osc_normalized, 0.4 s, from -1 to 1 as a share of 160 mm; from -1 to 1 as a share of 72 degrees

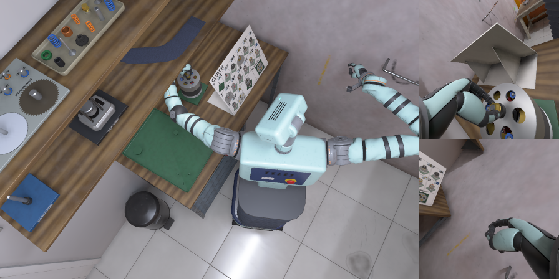R 441 -316 1163, 26 2 -97, 96 9 26, 0, tips 28 65 80, 24 92 102, 4 34 54. L 502 499 985, 1 -1 -100, -50 86 -1, 5, tips 13 -27 104, 15 -51 105, 6 -38 53. Base. Camera -359 153 2351, 33 12 -93, 12 -99 -8

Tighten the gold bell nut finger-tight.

[-0.001, -0.002, 0.000, 0.000, 0.000, 0.000, 1.00, 0.000, 0.000, 0.000, 0.000, 0.000, 0.000, 0.000, 0.000, 0.000, -0.002, 0.000, 0.001, 0.000, 0.000, 0.000, 0.77, -0.013, 0.078, 0.020, 0.009, -0.084, 0.024, 0.000, 0.000, 0.000, 0.000, 0.000, 0.000]
